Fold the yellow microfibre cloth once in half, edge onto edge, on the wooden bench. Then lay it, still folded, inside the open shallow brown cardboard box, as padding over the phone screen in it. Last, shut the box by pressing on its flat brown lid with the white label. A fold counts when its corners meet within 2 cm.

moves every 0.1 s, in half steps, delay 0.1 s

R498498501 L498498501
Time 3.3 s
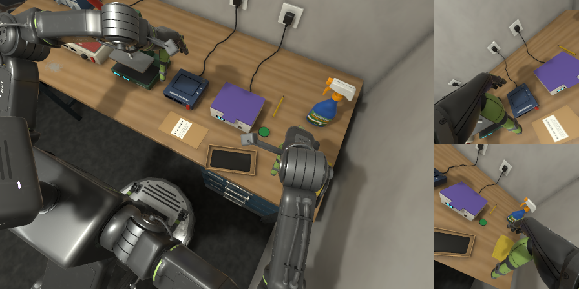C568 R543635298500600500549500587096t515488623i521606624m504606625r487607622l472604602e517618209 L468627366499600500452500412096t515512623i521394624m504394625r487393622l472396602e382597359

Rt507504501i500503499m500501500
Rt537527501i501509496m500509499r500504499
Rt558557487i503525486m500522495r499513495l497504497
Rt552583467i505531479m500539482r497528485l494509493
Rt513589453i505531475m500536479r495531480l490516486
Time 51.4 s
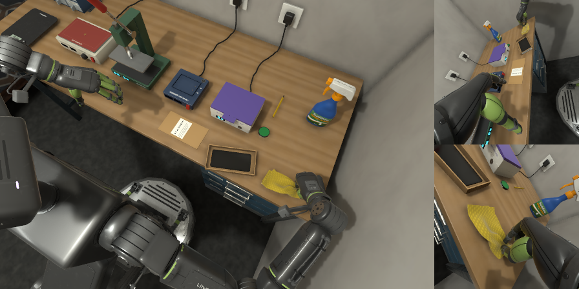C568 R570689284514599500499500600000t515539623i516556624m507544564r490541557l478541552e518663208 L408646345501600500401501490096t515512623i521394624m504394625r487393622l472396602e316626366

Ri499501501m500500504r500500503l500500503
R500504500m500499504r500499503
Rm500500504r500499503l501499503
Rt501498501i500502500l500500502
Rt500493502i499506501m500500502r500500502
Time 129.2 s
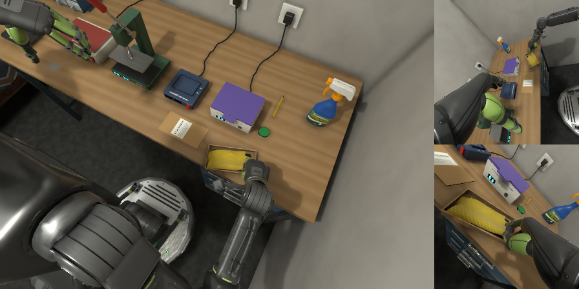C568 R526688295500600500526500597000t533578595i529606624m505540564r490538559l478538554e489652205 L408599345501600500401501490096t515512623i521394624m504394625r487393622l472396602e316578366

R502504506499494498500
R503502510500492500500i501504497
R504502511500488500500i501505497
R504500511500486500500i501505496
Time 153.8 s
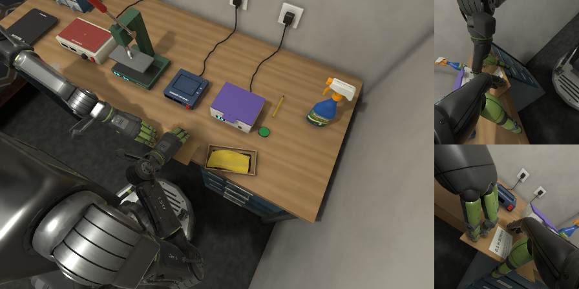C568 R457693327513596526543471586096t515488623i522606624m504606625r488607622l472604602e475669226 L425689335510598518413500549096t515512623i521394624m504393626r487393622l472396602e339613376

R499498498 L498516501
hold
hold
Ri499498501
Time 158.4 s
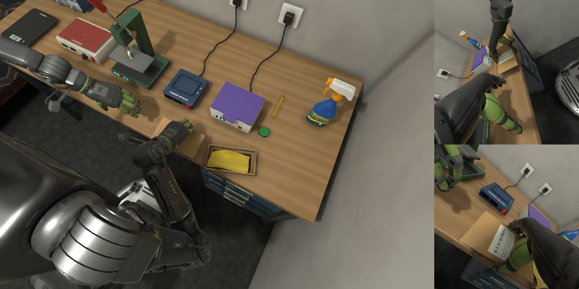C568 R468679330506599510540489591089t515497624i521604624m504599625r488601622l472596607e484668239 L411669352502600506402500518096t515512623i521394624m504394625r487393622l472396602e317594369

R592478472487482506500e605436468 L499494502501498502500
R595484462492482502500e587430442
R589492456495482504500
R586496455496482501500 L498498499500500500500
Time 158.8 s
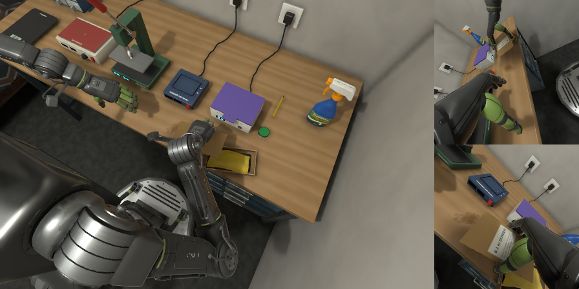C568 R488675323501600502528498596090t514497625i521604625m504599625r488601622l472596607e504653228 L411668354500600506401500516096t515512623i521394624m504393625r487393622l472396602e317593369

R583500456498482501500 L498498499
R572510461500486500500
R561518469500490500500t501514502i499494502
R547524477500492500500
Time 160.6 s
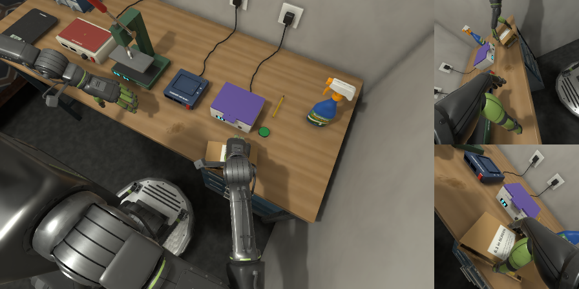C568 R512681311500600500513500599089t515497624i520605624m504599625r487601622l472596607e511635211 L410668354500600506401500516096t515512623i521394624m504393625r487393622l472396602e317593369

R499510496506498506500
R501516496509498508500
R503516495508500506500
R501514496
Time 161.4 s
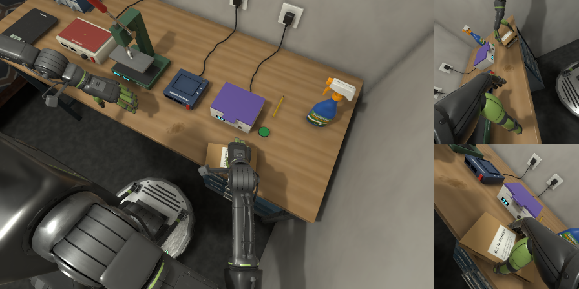C568 R512686311495600507512494599090t514497624i520604625m504599624r487601622l472596607e508636208 L410668354500600506401500516096t515512623i521394624m504393625r487393622l472396602e317593369

R498514499
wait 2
R499510496t500507501i500497501m500497501r500499500l500501500
R499508496t500501500i500499500m500499500r500499500l500501500
Rt500498500i500502499m500502500r500502500l500502499
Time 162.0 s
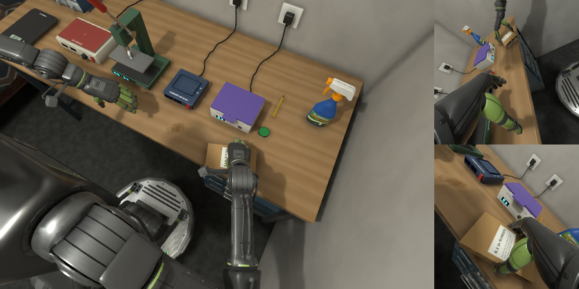C568 R512687311496600508512493599091t514496624i520604625m504600624r487601622l472596607e508637208 L410668354500600506401500516096t515512623i521394624m504393625r487393622l472396602e317593369

Rt500496500i500504499m500504500r500504500l500503498
Rt500492499i500503499m500507501r500506500l500508496
Rt501493498i500501500m500506501l500507496
R498496501498500501500t501496499i500499501m500503501r500502500l499507496
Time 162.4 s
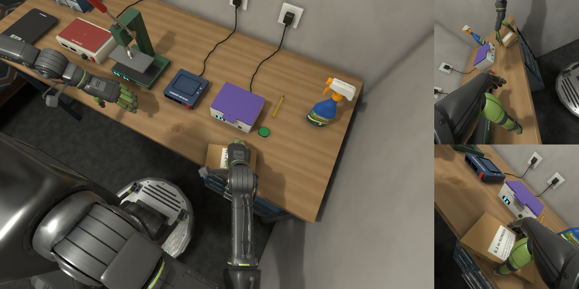C568 R512688310495600506512494599096t514491624i520608623m504604624r487605622l473598606e508637208 L410668354500600506401499516096t515512623i521394624m504393625r487393622l472396602e317593369

hold
Rm500498500l500501500
R499498498i501499500
hold
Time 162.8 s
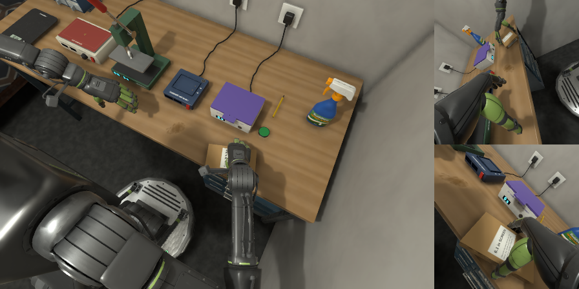C568 R512688310495600506512495599096t515487623i520607624m504607625r487607622l472605602e508637208 L410668354500600506401500516096t515512623i521394624m504393625r487393622l472396602e317593369

hold
hold
Rl500501500
hold
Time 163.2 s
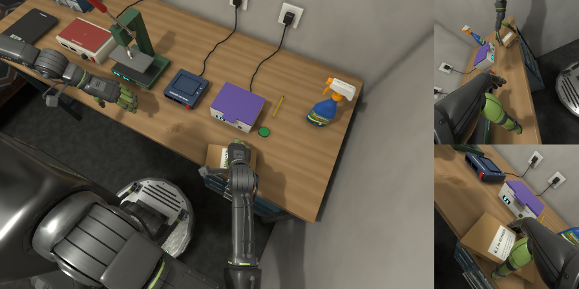C568 R512688310495600506512495599096t515487623i521606624m504606625r487607622l472604602e508637208 L410668354500600506401500516096t515512623i521394624m504393625r487393622l472396602e317593369

Rt500501500
hold
hold
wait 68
R499486502
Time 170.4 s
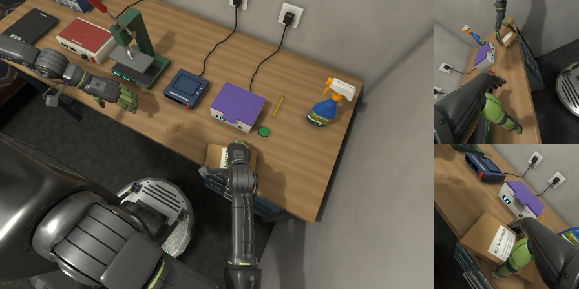C568 R512688310495600506512495599096t515488623i521606624m504606625r487607622l472603603e508637208 L410668354500600506401500516096t515512623i521394624m504393625r487393622l472396602e317593369

R499472504
R500462500
R497460490498500499500
R491470465493500496500
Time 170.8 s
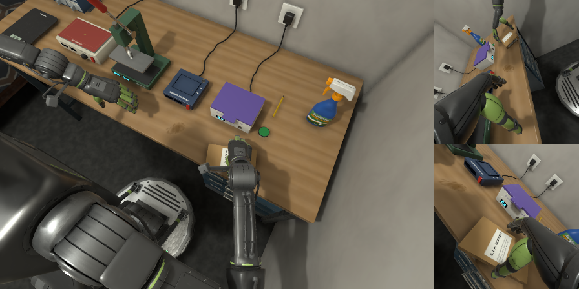C568 R512681310495600505512496599096t515488623i521606624m504606625r487607622l472603603e510633208 L410668354500600506401499516096t515512623i521394624m504393625r487393622l472396602e317593369

R486484440486500494500
R485492438486500494500
R489496451488500495500
R494500473
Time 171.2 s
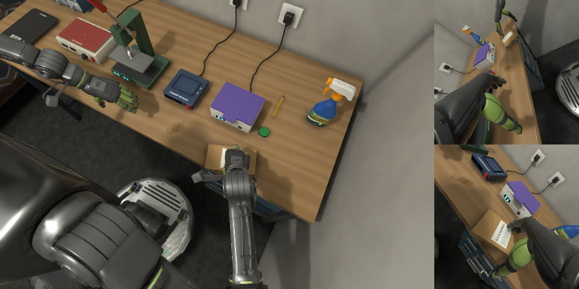C568 R509679298499600496512504599096t515488623i521606624m504606625r487607622l472603603e509626200 L410668354500600506401500516096t515512623i521394624m504393625r487393622l472396602e317593369

R499500490
hold
hold
hold
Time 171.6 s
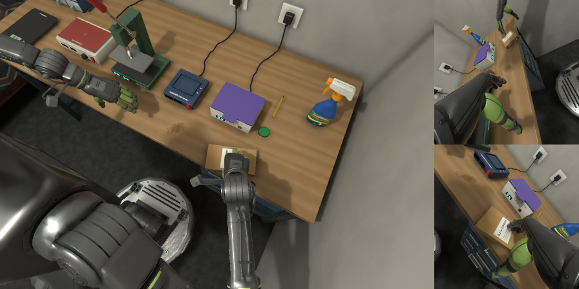C568 R509679297499600495512505599096t515488623i521606624m504606625r487607622l472603603e508626199 L410668354500600506401500516096t515512623i521394624m504393625r487393622l472396602e317593369

hold
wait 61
R494510500
R492520500
R494520500
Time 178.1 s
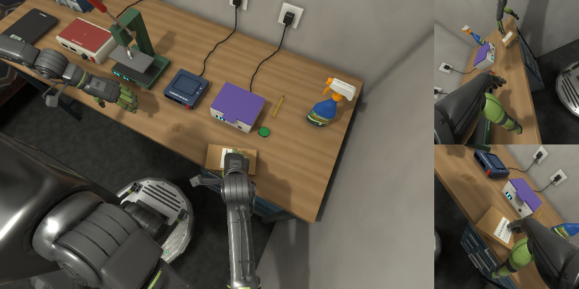C568 R509680297499600495512505599096t515488623i521606624m504606625r487607622l472603603e508626199 L410668354500600506401500516096t515512623i521394624m504393625r487393622l472396602e317593369

R498516499
R499514498
R499514496
R499514496m500501501
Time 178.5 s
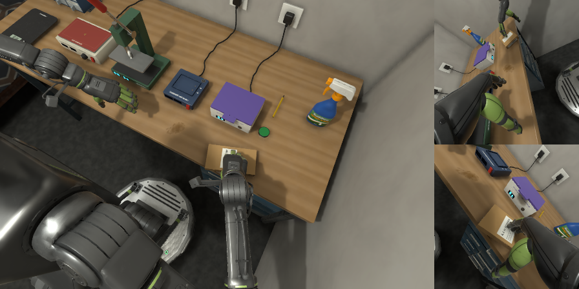C568 R508683297500600496512504599096t515488623i521606624m504605624r487607622l472603603e506628199 L410668354501600506401500516096t515512623i521394624m504393625r487393622l472396602e317593369

R499512496
R499510496494500502500
hold
Rm501501502
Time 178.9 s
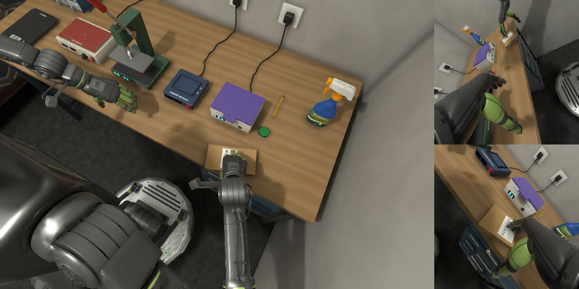C568 R508684297500600497512503599096t515488623i521606624m504606624r487607622l472603603e506629199 L410668353501600506401500516096t515512623i521394624m504393625r487393622l472396602e317593369

hold
hold
R499512496m500502501
hold
hold
hold
Rm500503501
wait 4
Rm501503500
hold
hold
R499504498
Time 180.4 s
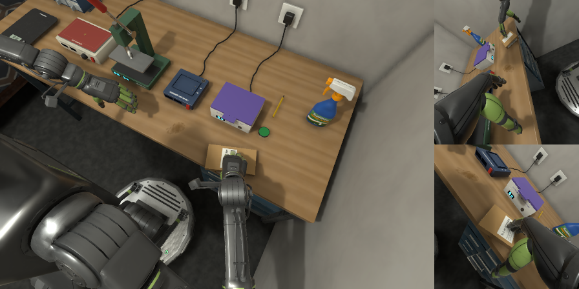C568 R508684297501600498512502599096t515488623i521606624m504606625r487607622l472603603e506629199 L410668353501600506401500516096t515512623i521394624m504393625r487393622l472396602e317593369

R499496498
R498488501m500503500
R499478502m500502500
R501464502m500499499
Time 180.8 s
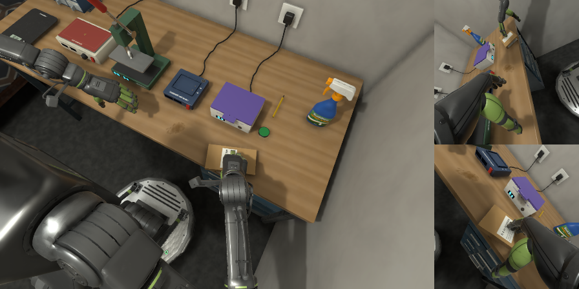C568 R508681297500600495512505599096t515488623i521606624m504609626r487607622l472603603e508627199 L410668354500600506401499516096t515512623i521394624m504393625r487393622l472396602e317593369

R504452501m500497499
R520438496500504500500m500497500
R539430490502508499500
R559438482504512499500
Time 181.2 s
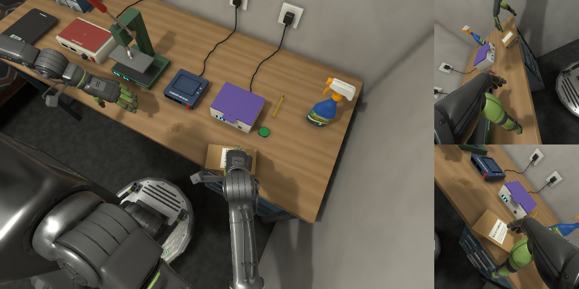C568 R513669296500600496515504599096t515488623i521606624m504606625r487607622l472603603e509623199 L410668354500600506401500516096t515512623i521394624m504393625r487393622l472396602e317593369

R574452475504516499500
R580460473502516499500
R578464474502516499500
R564470478504514499500
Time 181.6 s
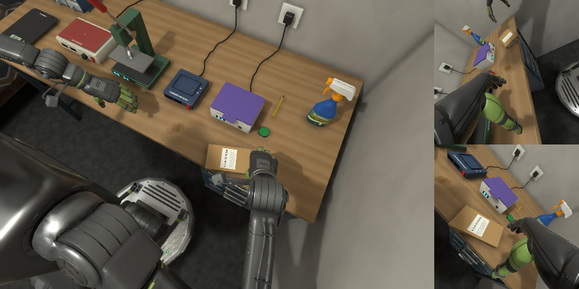C568 R530659291499600499527502596096t515488623i521606624m504606625r487607622l472603603e506625196 L410668354500600506401500516096t515512623i521394624m504393625r487393622l472396602e317593369

R547478483504510499500
R525486492
hold
hold
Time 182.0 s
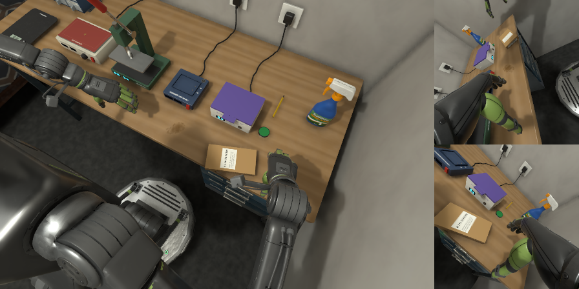C568 R537657289500600500531500595096t515488623i521606624m504606625r487607622l472603603e506626196 L410668354500600506401499516096t515512623i521394624m504393625r487393622l472396602e317593369

hold
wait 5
R499498498
hold
hold
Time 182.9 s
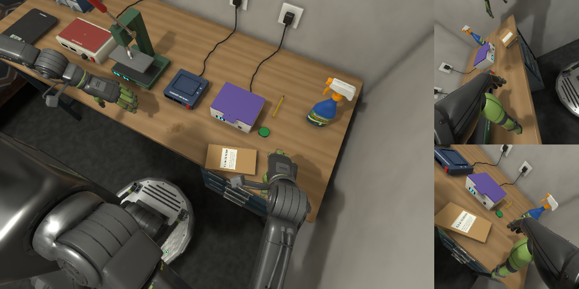C568 R537657289500600500531500595096t515488623i521606624m504606625r487607622l472603603e506626196 L410668354500600506401499516096t515512623i521394624m504393625r487393622l472396602e317593369

R498498501
hold
R498498501
hold
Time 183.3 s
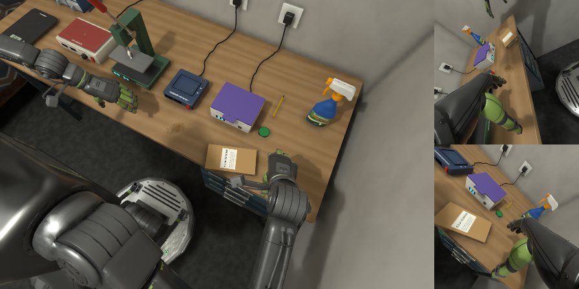C568 R537657289500600500531500595096t515488623i521606624m504606625r487607622l472603603e506626196 L410668354500600506401499516096t515512623i521394624m504393625r487393622l472396602e317593369

hold
hold
hold
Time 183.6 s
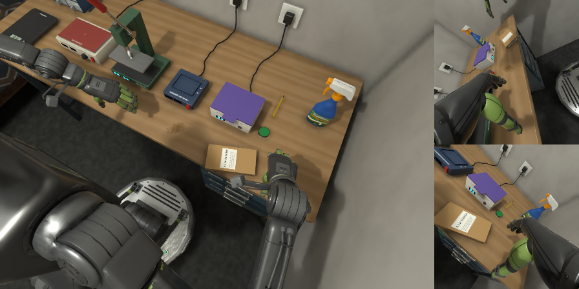C568 R537657289500600500531500595096t515488623i521606624m504606625r487607622l472603603e506626196 L410668354500600506401499516096t515512623i521394624m504393625r487393622l472396602e317593369

hold
hold
hold
hold
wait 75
done
